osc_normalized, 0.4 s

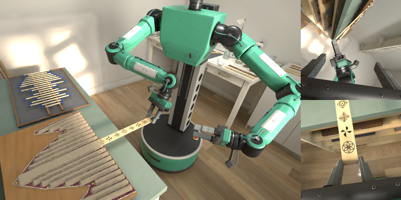R 558 105 54, 48 -13 -87, -26 -97 0, 34. L 565 337 127, 26 -96 -8, 57 8 82, 110. Base. Camera 1116 455 628, -69 -45 -57, -59 80 8

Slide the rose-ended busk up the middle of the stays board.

[0.571, -0.155, -0.003, 0.000, 0.000, 0.000, 0.56, 0.000, 0.000, 0.000, 0.000, 0.000, 0.000, -1.00, 0.000, 0.000, 0.000]
